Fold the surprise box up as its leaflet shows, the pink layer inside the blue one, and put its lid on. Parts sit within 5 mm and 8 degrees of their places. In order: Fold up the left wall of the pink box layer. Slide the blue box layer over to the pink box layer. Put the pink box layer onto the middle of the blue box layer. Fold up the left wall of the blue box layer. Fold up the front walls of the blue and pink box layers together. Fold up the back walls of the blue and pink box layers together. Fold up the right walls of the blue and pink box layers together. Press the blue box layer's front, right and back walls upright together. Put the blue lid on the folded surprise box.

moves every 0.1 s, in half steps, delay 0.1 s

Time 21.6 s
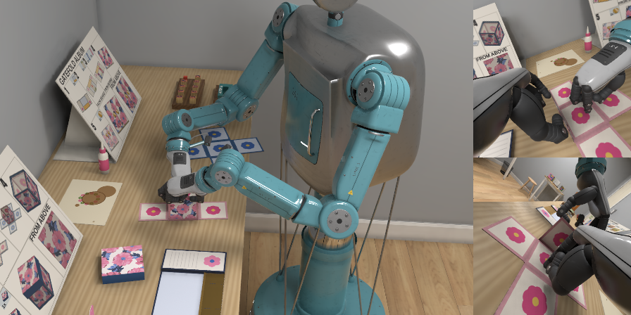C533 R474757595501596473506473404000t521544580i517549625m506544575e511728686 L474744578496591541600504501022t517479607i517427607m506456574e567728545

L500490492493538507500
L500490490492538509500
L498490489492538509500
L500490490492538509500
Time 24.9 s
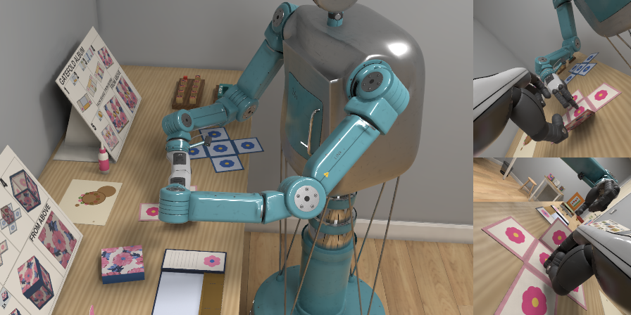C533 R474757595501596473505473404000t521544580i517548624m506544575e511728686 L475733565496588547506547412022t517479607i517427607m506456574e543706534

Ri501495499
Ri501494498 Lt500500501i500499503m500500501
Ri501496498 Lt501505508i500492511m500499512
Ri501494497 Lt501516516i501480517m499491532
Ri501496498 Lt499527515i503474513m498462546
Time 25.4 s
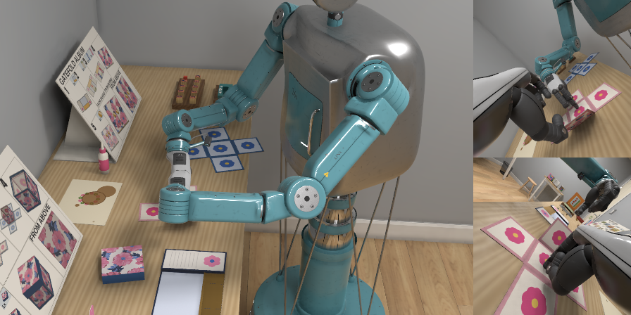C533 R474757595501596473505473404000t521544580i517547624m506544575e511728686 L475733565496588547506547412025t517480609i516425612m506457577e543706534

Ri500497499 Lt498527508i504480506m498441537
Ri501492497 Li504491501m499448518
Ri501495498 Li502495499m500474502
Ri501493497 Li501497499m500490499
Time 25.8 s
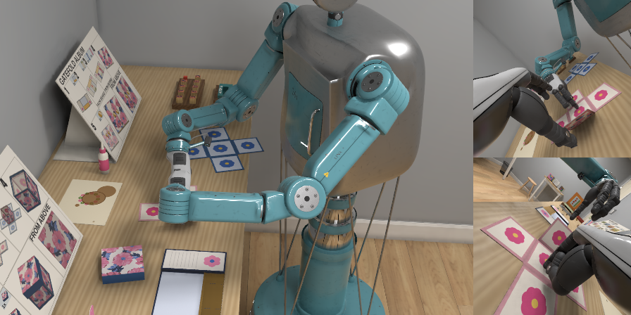C533 R474757595501596473505473404000t521544580i517547624m506544575e511728686 L475733565496588547506547412094t516510624i520397625m504404626e543706534

Ri502491496
hold
hold
Ri501491495 L500510498508500500500t500492501i500503500m500504500
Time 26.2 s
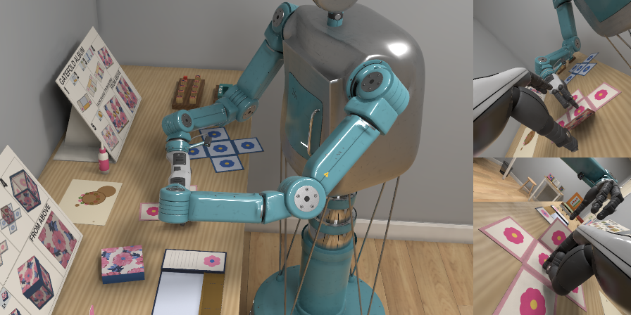C533 R474757595501596473505473404000t521544580i519544623m506544575e511728686 L475733565496588547506547412096t515512623i521396625m504394625e543706534

Ri501491496 L501520494514500501500t500487501i500509500m500510500
Ri501494497 L502530492518500502500t500485501i500510500m500512500
L499536494518500502500t499488500i500508499m500512500
Ri501495497 L500538502515500499500t499488500i500508499m500512500
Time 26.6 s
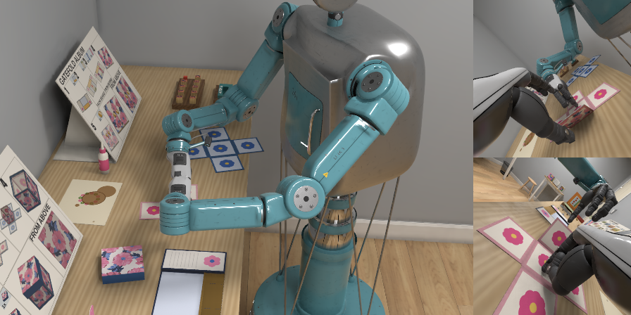C533 R474757595501596473505473404000t521544580i519538620m506544575e511728686 L476736565496584555506555416080t516500625i521406626m504403625e543707535

Ri501497498 L500534510510500500500t500487500i500511500m500512500
Ri500498499 L501532516t500487500i500512500m500512500
Ri500499499 L500530520502500500500t500489500i500512500m500512500
L498526518t500491500i500512500m500512500
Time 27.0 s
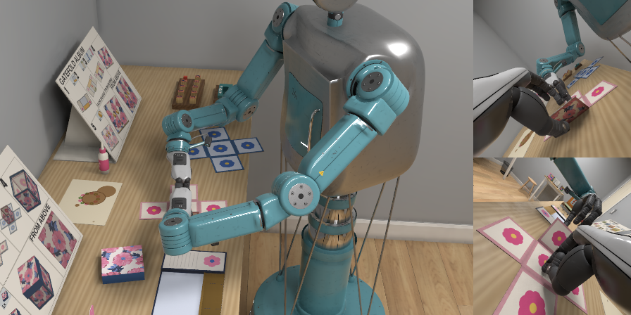C533 R474757595501596473505473404000t521544580i519538620m506544575e511728686 L476743566495579561506562421052t515485625i521418625m504418625e540707538

Ri500499500 L497520514t500491500i500512500m500512500
Ri500499500 L498512508t500498499i500503499m500501499
Lt501486496i500510497m500505498
Ri500499499 Lt500498500i501503500m500504500
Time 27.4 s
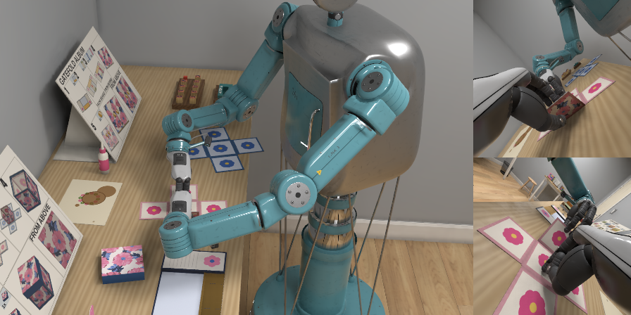C533 R474757595501596473505473404000t521544580i519538620m506544575e511728686 L476747570496579562506562422029t515475624i521431625m504430625e540707540

Lt501492498i500506499m500504499
Ri500501500 Lt502482494i500511497m500507498
Lt500502501i500498501m500500501
Lt500503501i500498501m500500501
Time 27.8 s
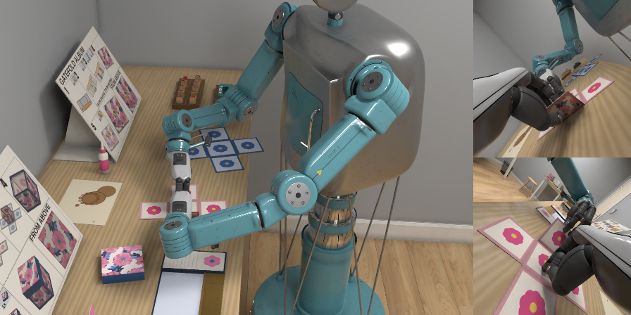C533 R474757595501596473505473404000t521544580i519539620m506544575e511728686 L476748569496579562506562422012t516464622i521439623m504435624e540708540

Lt499508504i500496503m500500502
Lt499501502i500502501m500504501
Lt499499501
Lt500496500i500505500m500505500
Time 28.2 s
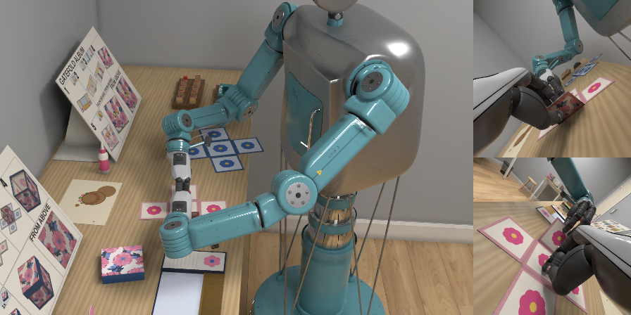C533 R474757595501596473505473404000t521544580i519539620m506544575e511728686 L476748569496579562506562422016t515467624i521437625m504436625e540708540

Lt500495500i500505500m500506500
Li500505500m500506500
Lt500496500i500506500m500506500
Lt500496500i500506500m500506500
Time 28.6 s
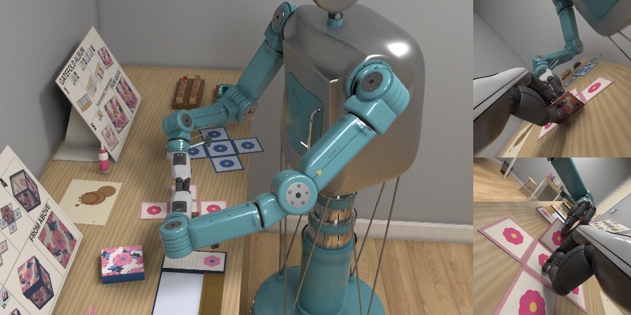C533 R474757595501596473505473404000t521544580i519539620m506544575e511728686 L476748569496579562506562422005t515463624i521443626m504443626e540708540

Ri500499500 Lt500496500i500506499
R501504504 Lt500499499i500502499m500502499
R501490504 Lt501493497i500504498m500502498
R502470502 Lt501488495i499506497m501503497
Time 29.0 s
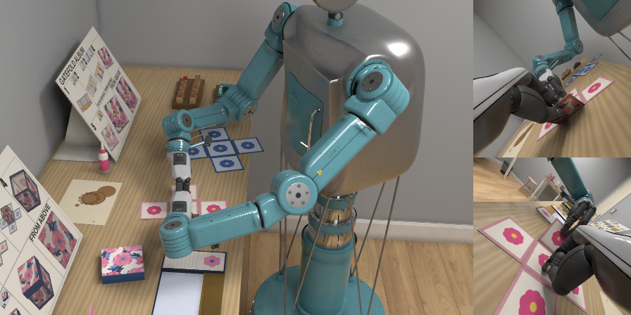C533 R474757595501596474505474404000t521544580i519539621m506544575e511728686 L476748569496579562506562422000t515461625i521448626m504447626e540708540

R500450500i499504502 Lt501487495i499507497m501504498
R500440500i498507503 L500492500504498501500
R498436498498502500500i499507503 L500478500510492502500m500504498
R501436513 L506458493514488503500t501489496
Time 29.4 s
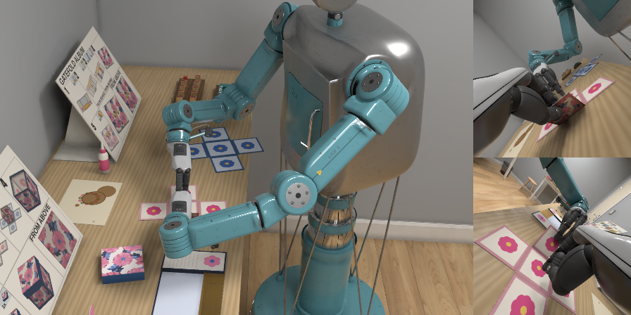C533 R474748595501597474505474404000t521544580i518543622m506544575e509727686 L476747570495578562506563422000t515459624i521448625m505447625e540708540

R510436539498502500500e497498526 L516438483516486501500
R521446566i500502501 L531438468518486502500
R530468584500504500500 L549456453518486504500
R532486594 L562478439516488503500
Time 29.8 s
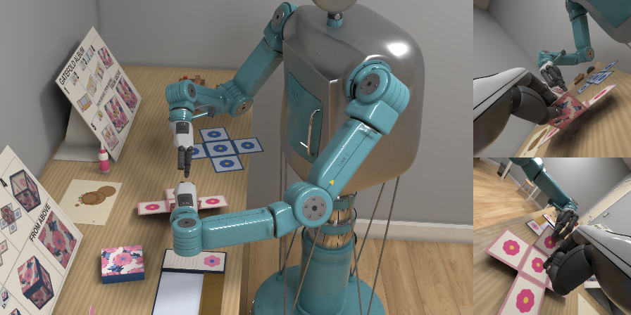C533 R476736602500596473504473404000t521544580i518547624m506544575e508726692 L478736566488571569512570430000t515459623i521448625m504447625e550714536

R531494598500502498500 L567490432512492500500
R528500600498502498500 L560496437508496500500
R528508600e559490592 L545498448504498501500
R528510600500502500500e565484589 L525498466
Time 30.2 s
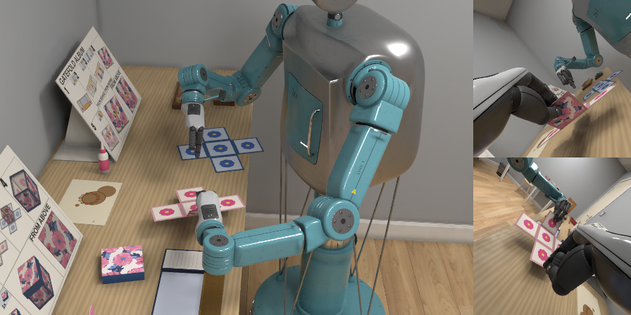C533 R483733623500596472501472404000t521544580i518548625m506544575e516726711 L491732553482565574516576437000t515459623i521448625m504447625e563718530

R530508600500502500500e570476588 L511500484
R528508600500504498500
R527510597
R525512595500502500500
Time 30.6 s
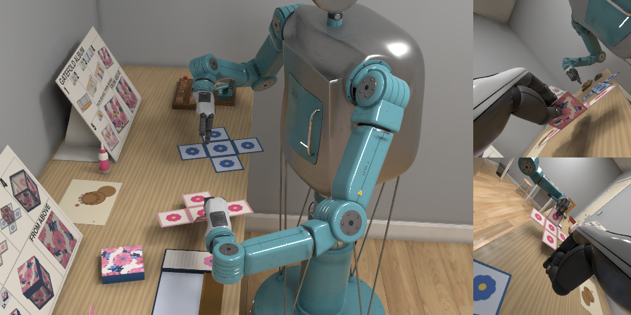C533 R489735643499596472499472404000t521544580i518548625m506544575e530721729 L495732549481564574516577438000t515459623i521448625m504447625e566718528

R527512597500502500500e588464551
R527518595500504500500
R527528589
R519538567500502498500
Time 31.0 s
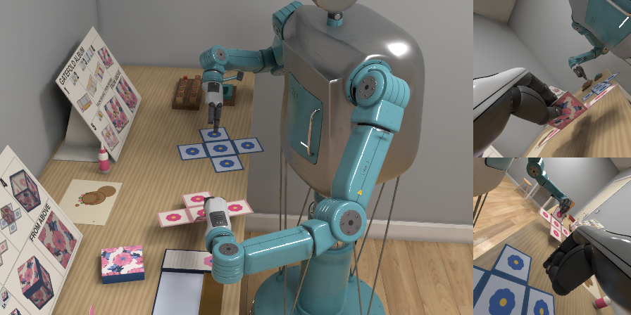C533 R494737663498596471497471404000t521544580i518548625m506544575e548713740 L495732549481564574516577438000t515459623i521448625m504447625e566717528

R509548535498504498500
R504542511
R502522502
R500506502502500500500
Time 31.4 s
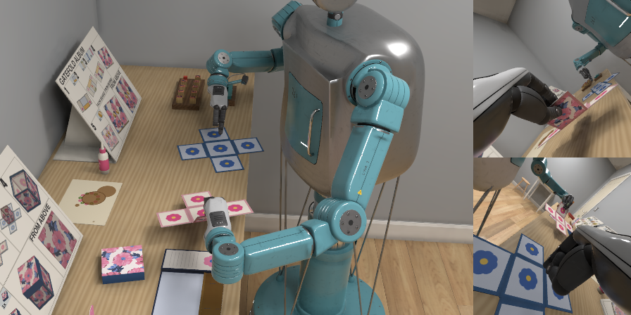C533 R497745672499595470495470405000t521544580i518548625m506544575e558712740 L495732549481564574516577438000t515459623i521448625m504447625e566717528

hold
hold
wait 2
L500498500
hold
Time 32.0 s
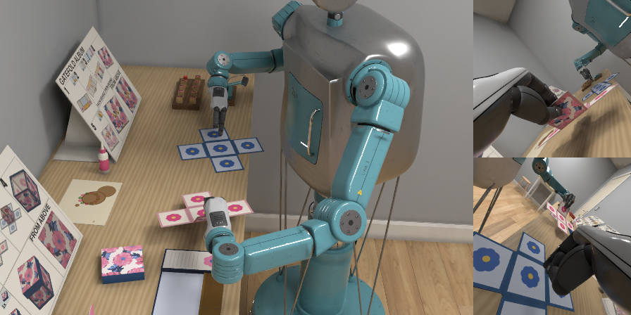C533 R497746672498596471495471405000t521544580i518548625m506544575e558712740 L495732549482564574516576438000t515459623i521448625m504447625e566717528

hold
L500500502
hold
hold
R504518503
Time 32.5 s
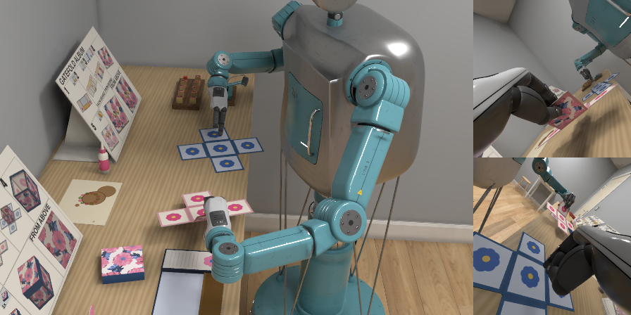C533 R497746672498596471495471405000t521544580i518548625m506544575e558712740 L495732549482564574516576438000t515459623i521448625m504447625e566717528

R507536507
R506542509
R506538509
R505532505
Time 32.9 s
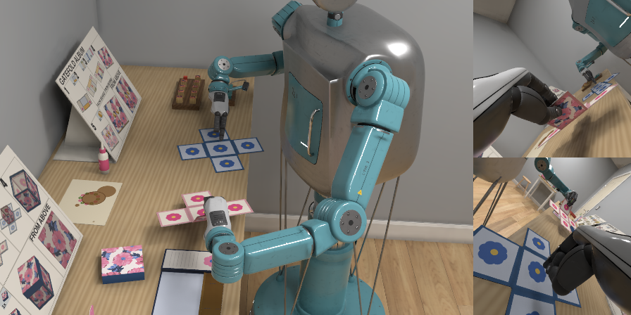C533 R498752673498596470495470405000t521544580i518548625m506544575e560713739 L495732549482564574516576438000t515459623i521448625m504447625e566717528

R504524501
R500518498
R500514500
R500508500
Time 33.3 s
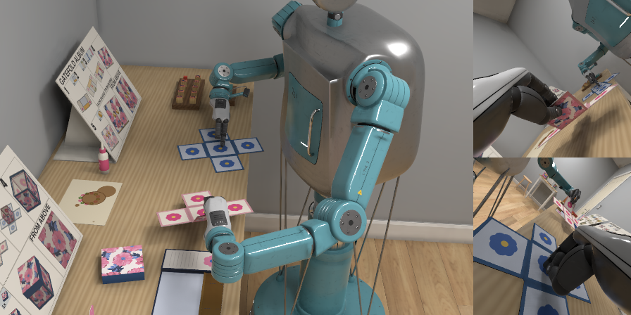C533 R499757674498596470495470405000t521544580i518548625m506544575e562714738 L495732549482564574516576438000t515459623i521448625m504447625e566717529

hold
Ri499500500
L500500500
R500508502
R495506495
R487504483
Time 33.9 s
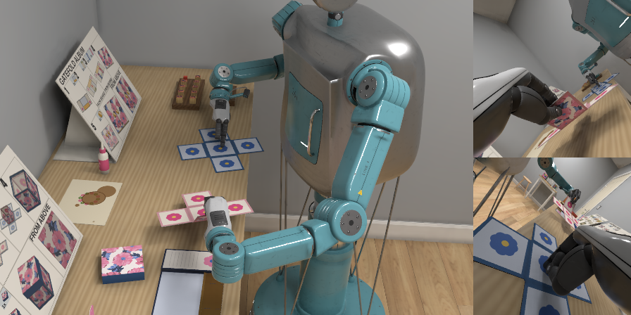C533 R499757674498595470495470405000t521544580i517548624m506544575e562714738 L495732549481564574516577438000t515459623i521448625m504447625e566717529

R474502466
R464502448
R460504437i499503501
R459504432
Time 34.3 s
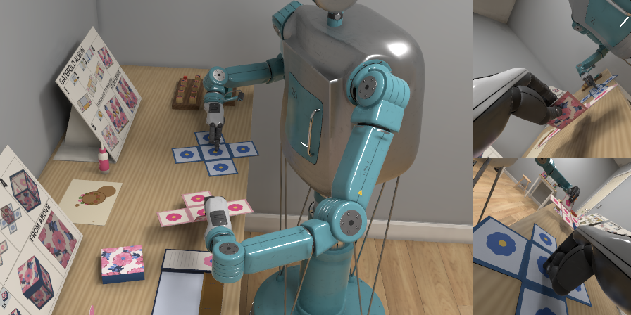C533 R493757666499596471495471405000t521544580i517546624m506544575e555717736 L495732549482564574516576437000t515459623i521448625m504447625e566717528

R459504430
R462504429i499504501
R466504428
R470504426i499504501
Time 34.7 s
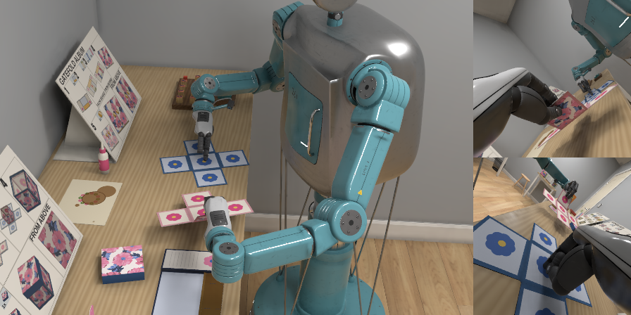C533 R485757651499596471495471404000t521544580i517546624m506544575e543723729 L495732549482565574516576437000t515459623i521448625m504447625e566717528

R479504424
R488504422
R494506419i499505502
R496506420i499506502
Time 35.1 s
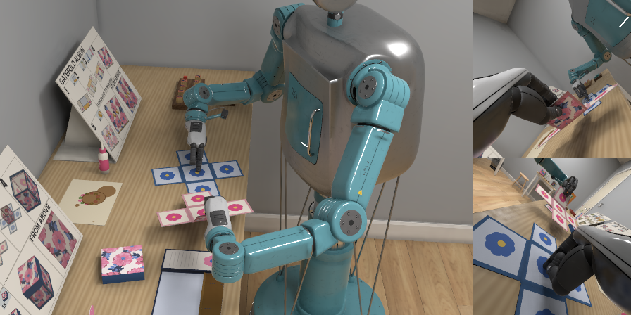C533 R481757636499596471495471405000t521544580i518546624m506544575e535728719 L495732549482565574516576437000t515459623i521448625m504447625e566717528

R496508420
R494508419i498507502
R494508429i498507502
R492508447i498507502
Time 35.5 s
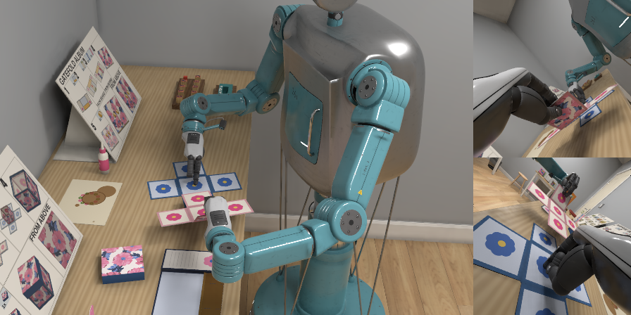C533 R480757619498596471495470405000t521544580i517548625m506544575e529732707 L495732549482564574516576437000t515459623i521448625m504447625e566717528

R494508468
R497508485
Ri499504501
hold
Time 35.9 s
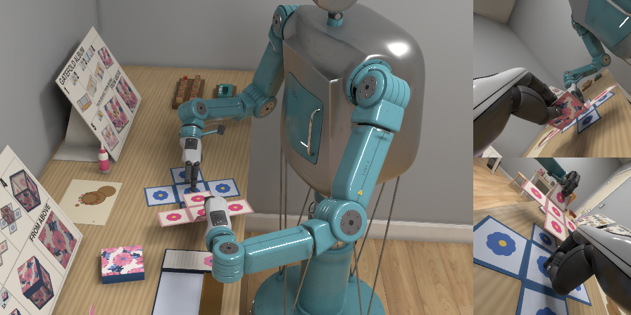C533 R479757614498595470495470405000t521544580i517549625m506544575e527732700 L495732549481564574516576437000t515459623i521448625m504447625e566717528

hold
R500496498i499505501
R500482498
R498460498504490499500i500499500
